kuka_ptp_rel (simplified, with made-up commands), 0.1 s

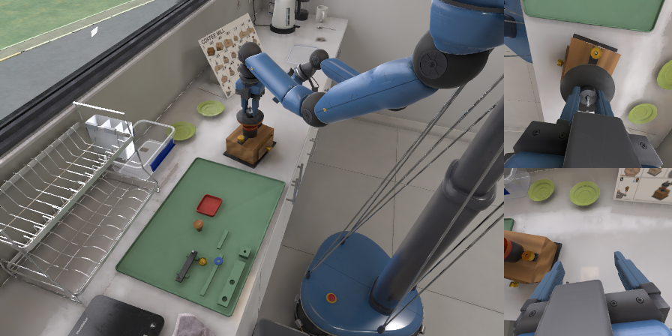R joints 6 8 95 19 -67 -29, 621 -206 1002, 61 24 -75, 36 -93 0, 94. L joints -20 39 65 0 -104 117, 620 21 1045, 0 -1 -100, 99 13 0, 31. Torso joints 822. Base. Camera 91 845 1737, 37 -59 -71, -84 -54 1

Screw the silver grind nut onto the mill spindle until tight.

L: PTP_REL {A1 -0.05, A2 0.03, A3 -0.04, A4 -0.18, A5 0.05, A6 -7.12}
L: GRIP(0.0)
